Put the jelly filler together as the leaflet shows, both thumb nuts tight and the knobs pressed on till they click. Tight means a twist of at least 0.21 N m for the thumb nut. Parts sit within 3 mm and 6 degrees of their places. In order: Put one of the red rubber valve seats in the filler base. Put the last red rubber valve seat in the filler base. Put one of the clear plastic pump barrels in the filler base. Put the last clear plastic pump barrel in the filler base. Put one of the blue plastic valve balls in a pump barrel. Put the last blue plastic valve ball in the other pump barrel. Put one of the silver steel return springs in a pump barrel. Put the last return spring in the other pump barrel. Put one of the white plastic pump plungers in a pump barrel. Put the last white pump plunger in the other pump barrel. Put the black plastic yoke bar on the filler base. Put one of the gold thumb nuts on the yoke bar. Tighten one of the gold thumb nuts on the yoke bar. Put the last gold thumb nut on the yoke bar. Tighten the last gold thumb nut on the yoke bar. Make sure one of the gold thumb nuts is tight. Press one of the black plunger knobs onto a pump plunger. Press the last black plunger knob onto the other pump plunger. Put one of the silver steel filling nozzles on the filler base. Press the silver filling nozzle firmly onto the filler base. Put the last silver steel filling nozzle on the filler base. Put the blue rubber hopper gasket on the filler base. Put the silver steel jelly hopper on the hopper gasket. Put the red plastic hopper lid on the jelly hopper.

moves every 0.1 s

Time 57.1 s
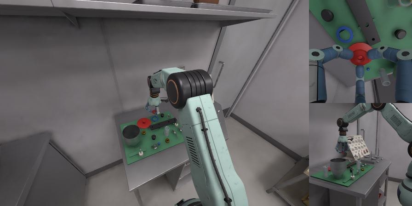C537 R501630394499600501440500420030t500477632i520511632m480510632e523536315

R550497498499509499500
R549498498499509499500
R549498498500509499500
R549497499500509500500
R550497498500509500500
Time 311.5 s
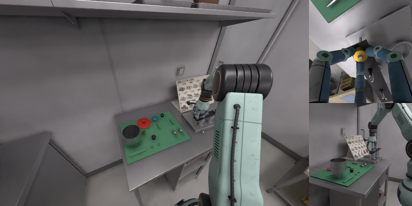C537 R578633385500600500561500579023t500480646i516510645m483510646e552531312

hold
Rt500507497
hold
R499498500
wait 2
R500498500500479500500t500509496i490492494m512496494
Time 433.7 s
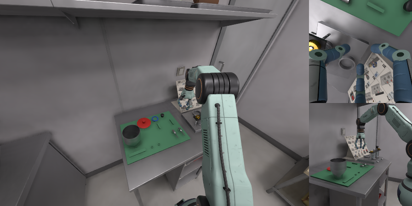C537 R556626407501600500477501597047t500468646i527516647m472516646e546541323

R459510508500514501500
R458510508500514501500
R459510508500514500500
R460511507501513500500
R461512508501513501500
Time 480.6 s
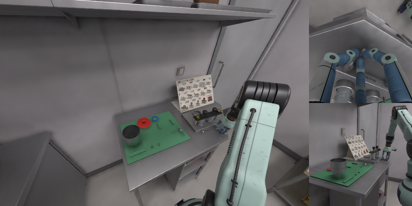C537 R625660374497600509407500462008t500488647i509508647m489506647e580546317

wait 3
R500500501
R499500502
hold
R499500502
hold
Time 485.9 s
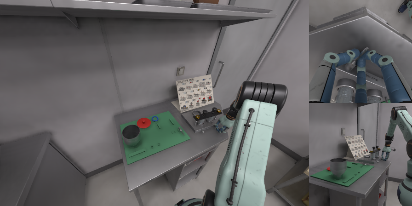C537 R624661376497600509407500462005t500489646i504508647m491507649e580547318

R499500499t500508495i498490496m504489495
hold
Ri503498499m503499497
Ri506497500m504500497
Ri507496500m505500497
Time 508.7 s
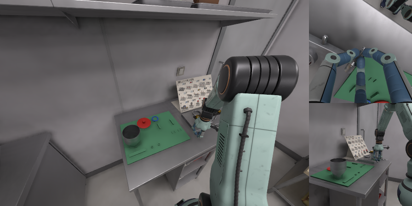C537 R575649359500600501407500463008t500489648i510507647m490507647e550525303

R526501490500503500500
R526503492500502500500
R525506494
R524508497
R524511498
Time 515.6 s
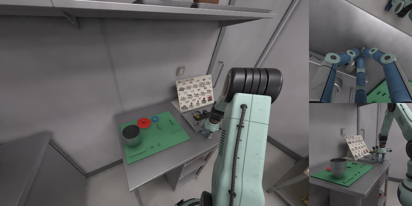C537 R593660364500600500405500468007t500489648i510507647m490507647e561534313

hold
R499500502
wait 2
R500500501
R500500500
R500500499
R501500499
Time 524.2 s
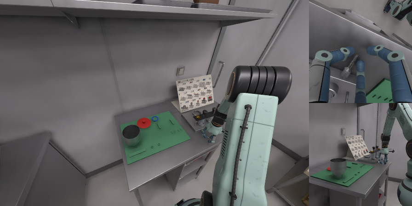C537 R595660357500600500405500468028t500478646i519511646m481511647e562532310

R499500492
R494501495
R491502496
R490502497
R493501498
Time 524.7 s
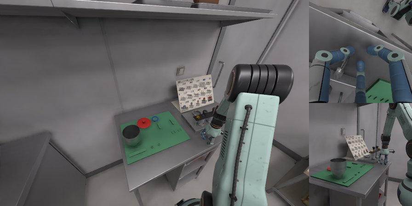C537 R591661355501600500405500468028t500478646i519511646m481511647e560531309

R497500499
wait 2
R500500501
R500500502
R500500503
R500500503
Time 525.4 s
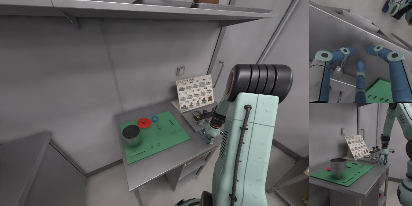C537 R591660356500600500405500468028t500478646i519511646m481511647e560531309

hold
hold
hold
R499500501
R499500502
R499500503
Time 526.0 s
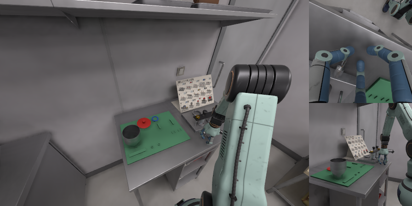C537 R591660357500600500405500468028t500478646i519511646m481511647e560531310

hold
R499500503
hold
R499500503
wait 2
R499500504
hold
R499500505
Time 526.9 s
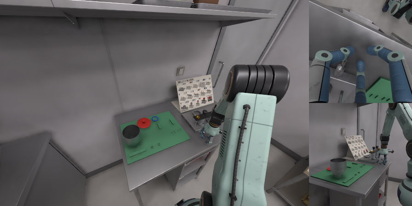C537 R590660357500600500405500469028t500478646i519511646m481511647e560531310

R498500505
R498500505t500501500
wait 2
R498500506
R498500507
hold
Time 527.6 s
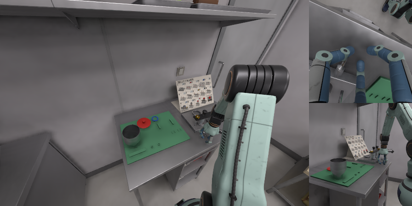C537 R590660358500600499405500469028t500478647i519511646m481511647e560531311

R498501507
hold
hold
R499500504
R500500500
R501501496
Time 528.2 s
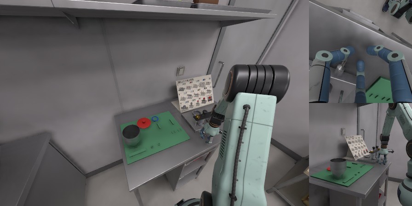C537 R590660357501600500405500469028t500478647i519511646m481511647e560531310

R503500494
R506500497
R509500501
R510500503t500499500
R509500504
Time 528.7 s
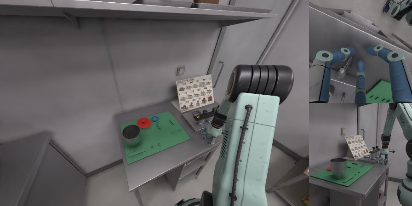C537 R594660356500600500405500468028t500479647i519511646m481511647e562531310

R504500507
R499500510
R496500512
R495501511
R496500511
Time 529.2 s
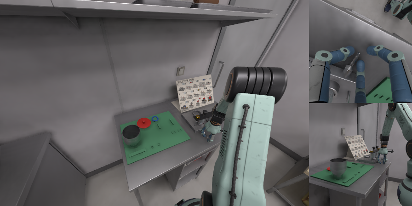C537 R594660361500600500405500468028t500478647i519511646m481511647e562533312

R497500511
R498500507
hold
hold
hold
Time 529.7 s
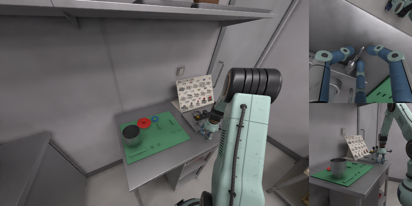C537 R593660364500600500405500468028t500478647i519511646m481511647e561534313

Rt500512500i491495500m509495500
hold
Ri492495500
Rt500505500
Rt500507498i495497499m504496498
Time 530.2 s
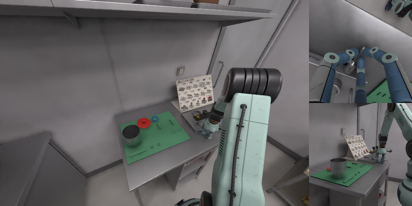C537 R593660364500600500405500468011t500487648i512507647m489508647e561534313

Rt500509498i494495499m505495498
Rt500511496i493494498m506493497
Rt500512494i494492496m506492496
Rt500514492i495491495m505491495
Rt500515490i497491495m505490495
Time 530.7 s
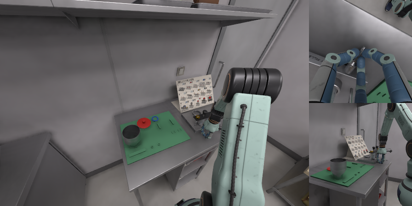C537 R593660364501600500405500468007t500489648i509507647m491507647e561534313

hold
hold
R500500499
R501500498
R501500498
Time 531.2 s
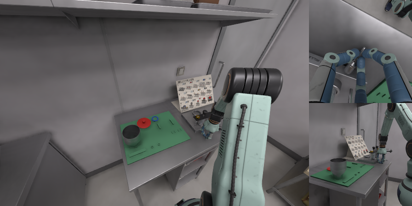C537 R593660363500600500405500468007t500489647i509507646m491507647e562534313

R501500498
hold
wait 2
R500500499
Rt500502500i502498500m498498500
R501500499t500503500i503497500
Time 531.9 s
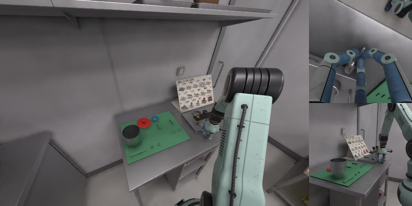C537 R593660363500600500405500468007t500489647i509507646m490507647e562534313

Rt500505500i504496501m497497500
R500500500t500508498i503494500m498495499
Rt500510496i502494500m498494499
Rt500512493i500493499m500493499
R500500501
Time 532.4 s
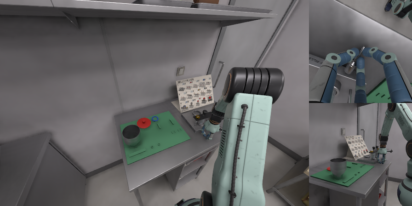C537 R593660363500600500405500468009t500488649i512506647m489507647e562534313

R499500502
R499500503t500503497i498499498m502499499
R499500503t500505497i497499498m502498499
R499500503t500507496i496499497
R499500502t500509495i495497497m502495498
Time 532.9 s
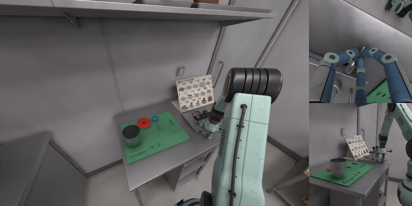C537 R593660364500600500405500468009t500488647i510507646m490507647e562534313

R499501502t500511494i496496497
R499501503t500512494i498494498m502493497
R498500503
R498500504
Rt500502501i502498502m498498501
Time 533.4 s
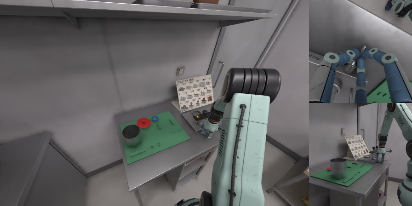C537 R593660365500600500405500468007t500489646i509507646m491507646e561535314

Rt500503501i503497503m497497502
Rt500505500i503495502m495495502
Rt500508497i501494500m495494501
Rt500507497i500496499m498497500
Rt500502499i500499500m500499500
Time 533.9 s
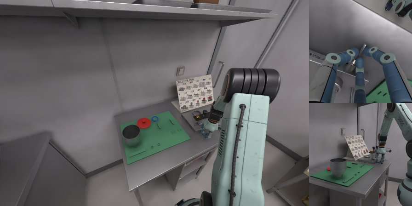C537 R592660365501600500405501468010t500488649i512507649m488504648e561535314

R500501500t500498500i501501500m501503500
Rt500496500i503502500m499504500
Rt500495499i505503499m496505499
Rt500489498i510505498m491505499
Rt500492498i506503498m493504499
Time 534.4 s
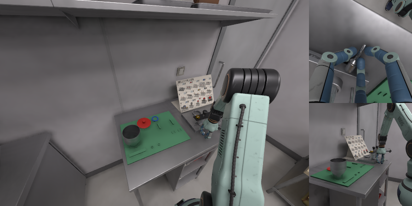C537 R592660365500600500405500468020t500481648i516510648m486509647e561535314

Rt500496499m495502500
hold
R500499500i499500500m498500500
R500496499m498499500
R500493499
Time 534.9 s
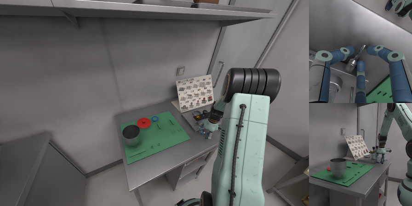C537 R592660365500600500405500468029t500477647i519511646m481512647e561534313

R500491499
R501490500m501500500
R501490500t500501499m501500500
R500490499
R500485498
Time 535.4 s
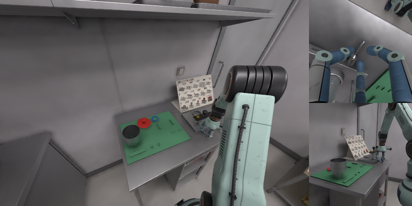C537 R593654365500600500405500468028t500478646i519511646m481511647e560532311

R501479497
R501477496
R501477496
R501476497
R501477497
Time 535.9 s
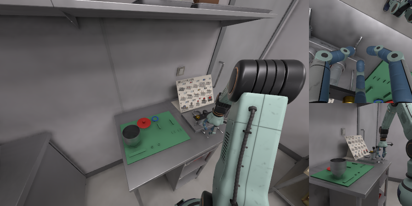C537 R593642363500600500405501468028t500478646i519511646m481511646e557526304

R501486498
hold
hold
hold
R485500497500506500500t500493500i506503500m494503500
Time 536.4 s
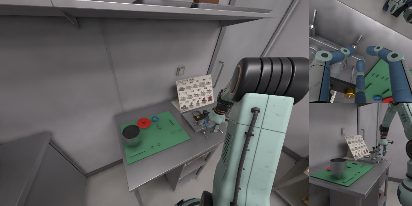C537 R593639362500600500405500468028t500478646i519511646m481511646e556525302

R469500495500512500500t500481500i516509500m484509500
R463499495500514500500t500477500i520511500m480512500
R464500495500514500500i516509500
R464500495500515501500
R463500495500515501500
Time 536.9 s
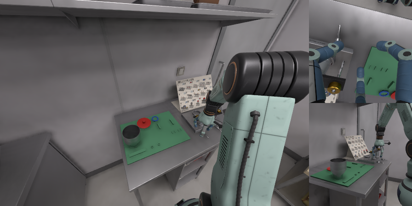C537 R575639360501600500400501493073t500455646i538522647m462522647e548522297

R464500497500514501500
R466501500500514501500
R467501508500515500500
R469502515500516500500
R470503519500516501500
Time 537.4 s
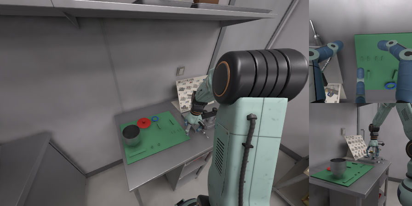C537 R557639362501600500402501521075t500454646i539523647m461523647e542521297

R470503522500516501500
R470502523500516501500
R471501523500516501500
R471502522500516500500
R471502522501516500500
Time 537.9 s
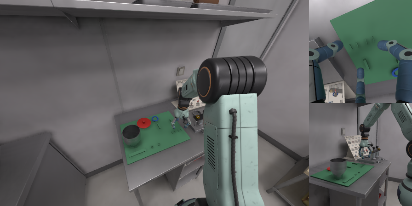C537 R540640375501600499413501550075t500454646i539523647m461523647e537526305

R471502523501516501500
R471503523500516501500
R472503523500516500500
R471502523501517500500
R471502523501517501500
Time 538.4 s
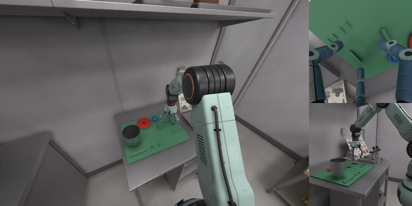C537 R525641387501600499433501574075t500454646i539523647m461523647e531533314

R471502523501516501500
R471503523500516500500
R471504522500515500500
R476507519501511501500
R480509516501508501500
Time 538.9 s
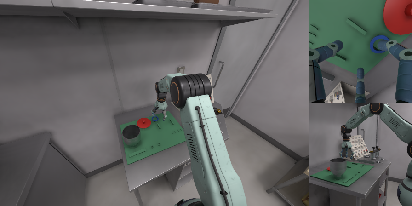C537 R510644399500600499456501590075t500454646i539523647m461523647e525543323

R482510515500506500500
R483511516500506500500
R483512516501506500500
R484512514501505501500
R490513508
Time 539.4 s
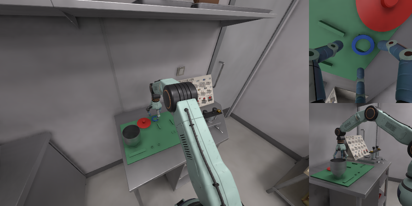C537 R500650408500600499466501594075t500454646i539523647m461523647e520554330

R497513503
R500508500
R500502500500500500500
R500500500
hold
Ri499500500
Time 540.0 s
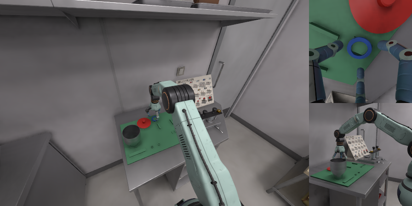C537 R499653408500600500467500594075t500454646i539523647m461523647e520556331

R501504499t500506500i492495499m508495499
R501508499t500503500i497498500m503498500
R501510499t500509499i489493498m511493498
R501509500t500500501i502501500m499501500
R501507500t500499501
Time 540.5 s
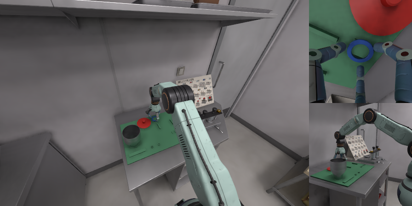C537 R500657408500600500467500594059t500461646i532518646m468518645e520557332

R500506500i505503501m495503501
R500505500
R500504500
R500504500
R500504500
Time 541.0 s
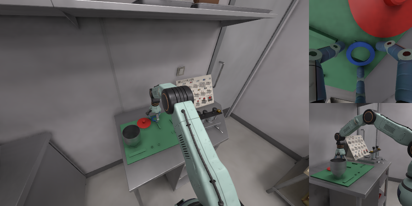C537 R500660408500600500467500594068t500458647i537521646m464521646e519559333

hold
R500501500
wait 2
Rt500506499i496498500m504498500
hold
Ri496498500m504497500
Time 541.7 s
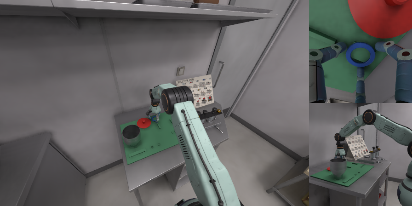C537 R500660408500600500467500594062t500462646i534520647m466520646e519559333

Rt500504500i496498500m504497500
Rt500501500i498499500m502499500
Rt500508498i489494497m510494497
R500500500t500514496i482489494m518489494
Rt500517495i479488492m522487492
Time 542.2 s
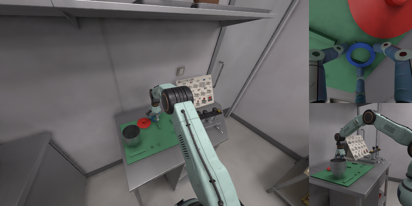C537 R500660408500600500467500594054t500466646i531517646m469518646e519559333

Rt500515495i481489493m519489493
Rt500513496i483491494m517490494
Rt500512497i485492495m514491495
Rt500510497i486493496m513492496
Ri487493496m512492496
Rt500509497i488494496m511493496
Rm511493497
hold
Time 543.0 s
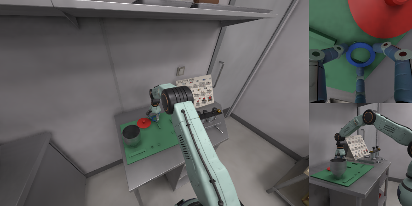C537 R500660408500600500467500594054t500465646i531517646m469517646e519559333

hold
R500496500
R500492500
R500490500t500510497m512492496
R500490500
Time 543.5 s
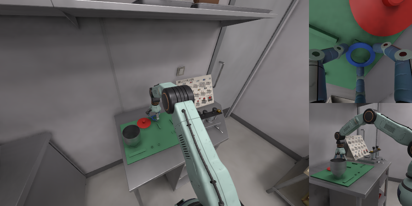C537 R500657408500600500467500594054t500466646i530517646m469517646e519558332

R500491500
R500492500
R500495500
hold
hold
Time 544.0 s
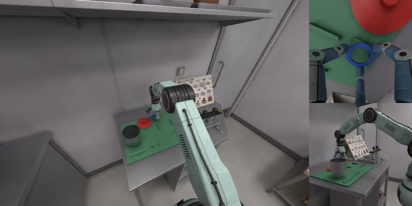C537 R500654408500600500467500594054t500466646i530517646m469517646e520556331

R513491501500504500500
R527482501500509500500
R534479501500510500500
R534482501500510500500
R536487501500512500500
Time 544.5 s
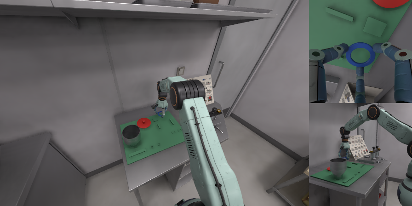C537 R515646409500600500483500598054t500466646i530517646m469517646e526550329

R539491501500515499500
R541494501499515499500
R542495501499515500500
R542496501500516500500
R542496501500516499500
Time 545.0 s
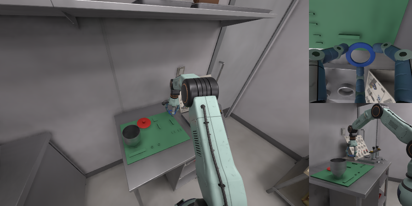C537 R537643409500600500512500599054t500466646i530517646m469517646e536547328

R543496502500515499500
R543496502500515500500
R539498503500515500500
R537499505500514499500i489492497m513493496
R535500507500514499500
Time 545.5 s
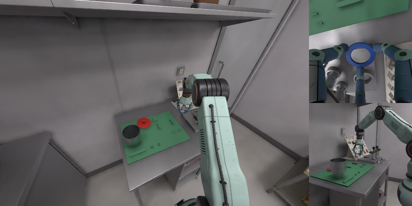C537 R559641411500600499539500592054t500466646i531517646m469517646e546549330

R534500507500514500500
R535500507500514500500
R535500507501514499500
R535500507500514499500i487494496m511493496
R533501508500513500500
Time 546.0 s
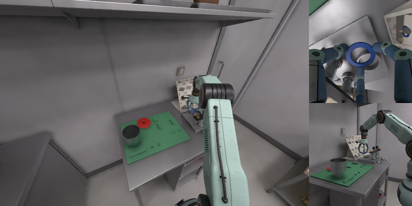C537 R578641414500600499562501579054t500466646i531517646m470518646e556555333

R530502508500508500500
R527503507
R526503508
R524504507
R515508504
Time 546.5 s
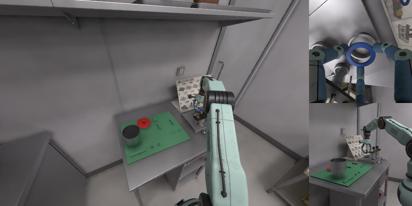C537 R592643418500600499565501576054t500466646i531517646m469518646e564565337

R505511502
R500508501
R499503500
hold
hold
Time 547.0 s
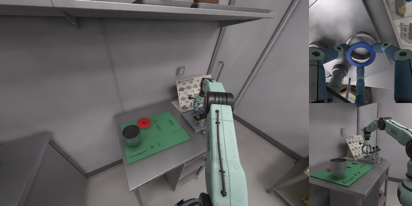C537 R592646418500600499565500576054t500466646i531517646m469518646e565567338

R500502500m512492496
R500504500
R501506500
R501506500
R501505500
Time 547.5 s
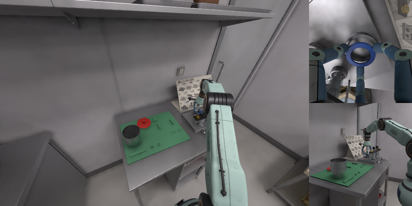C537 R593648418500600499565500576054t500466646i531517646m469517646e565568338

R500505501
R500505501
R500505500
R500503500
hold
